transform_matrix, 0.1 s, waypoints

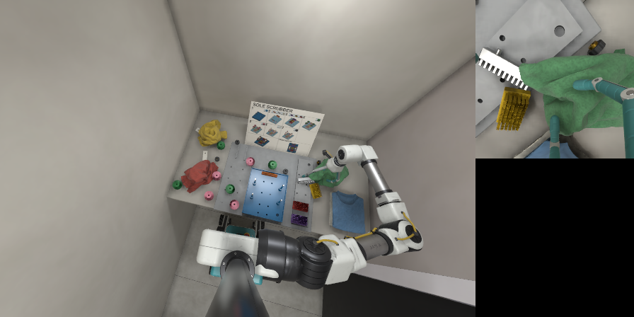R 482 -432 852, -1 0 -100, 27 -96 0, 118, tips 0 -120 187, 33 19 199, -33 19 200. Base. Camera 43 -2 1919, 40 7 -92, 16 -99 -1
matrix: 0.964 0.267 -0.005 0.482 0.267 -0.964 0.001 -0.432 -0.005 -0.002 -1.000 0.852; gripper: 0.118; thumb: 0.000 -0.120 0.187; index: 0.033 0.019 0.199; middle: -0.033 0.019 0.200
base: 0.000 0.000 0.000

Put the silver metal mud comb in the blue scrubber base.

matrix: 0.964 0.267 -0.004 0.481 0.267 -0.964 0.001 -0.430 -0.004 -0.002 -1.000 0.842; gripper: 0.122; thumb: 0.000 -0.126 0.185; middle: -0.034 0.019 0.200
base: 0.001 0.000 0.000
